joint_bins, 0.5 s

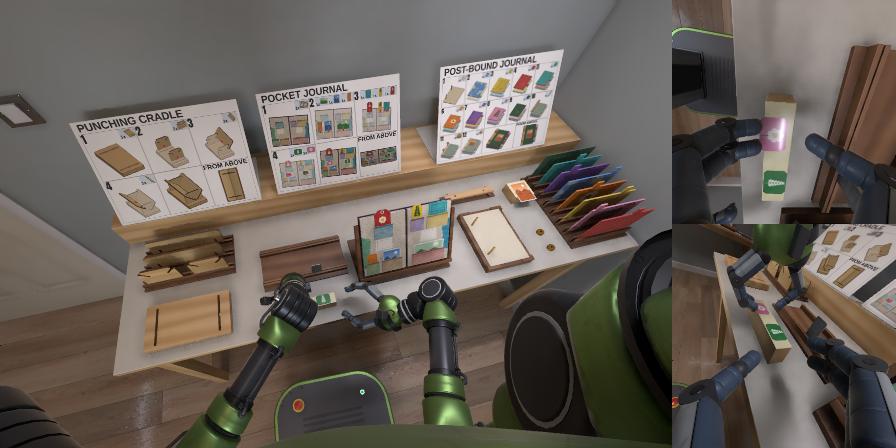R joints 21 -21 99 50 -108 -39, 347 -96 885, 50 81 -29, 81 -33 48, 50, tips 0 -34 145, 12 33 147, -12 33 146. L joints -40 -16 111 -31 -66 -131, 375 44 860, 5 0 -100, 100 6 5, 41, tips 0 29 130, 12 -29 131, -12 -29 131. Torso joints 712. Base. Camera 99 -13 1704, 52 -9 -85, -18 -98 0

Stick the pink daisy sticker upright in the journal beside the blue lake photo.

128 128 128 128 128 128 102 128 128 128 128 128 128 128 128 128 129 129 128 129 128 126 83 128 128 128 128 128 128 128 128 128 128 128 128 128
